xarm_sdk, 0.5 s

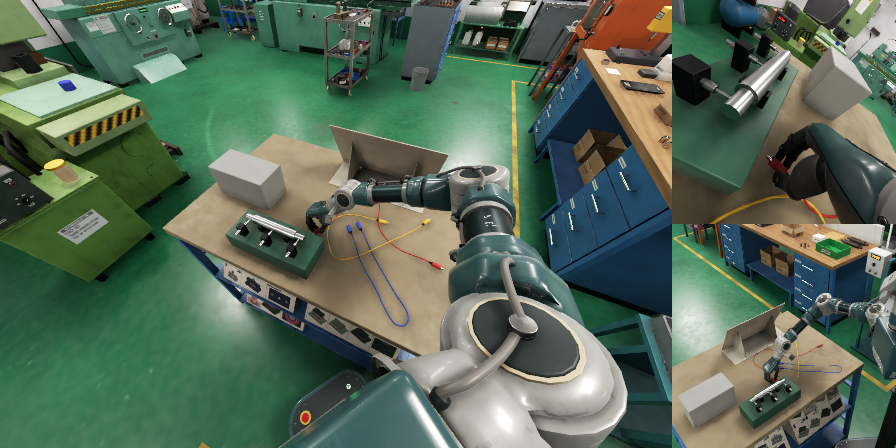R 571 -226 32, -6 7 -100, 85 53 -2, 11, tips 15 35 124, 24 62 126, 6 58 125, -10 43 56, -22 42 51. Base. Head -30 52. Camera 119 -42 688, 53 -30 -79, -50 -87 0
arm.set_servo_cartesian([570.9, -225.7, 31.7, -179.1, -5.5, 121.9])
arm.set_gripper_position(94)
arm.move_thumb(14.8, 34.6, 124.3)
arm.move_index(23.6, 62.3, 125.5)
arm.move_middle(5.8, 58.3, 125.2)
arm.move_ring(-9.8, 42.6, 55.8)
arm.move_little(-21.7, 41.7, 50.8)
base.move(0.0, 0.0, 0.0)
head.move(-29.9, 52.1)

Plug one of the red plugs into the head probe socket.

arm.set_servo_cartesian([576.8, -225.5, 45.6, -180.0, -11.7, 127.7])
arm.set_gripper_position(0)
arm.move_thumb(16.7, 48.6, 120.0)
arm.move_index(22.5, 55.8, 123.5)
arm.move_middle(5.5, 51.9, 122.2)
arm.move_ring(-9.9, 42.1, 56.1)
arm.move_little(-21.4, 41.7, 50.8)
base.move(-0.1, 0.0, 0.0)
head.move(-29.8, 52.0)
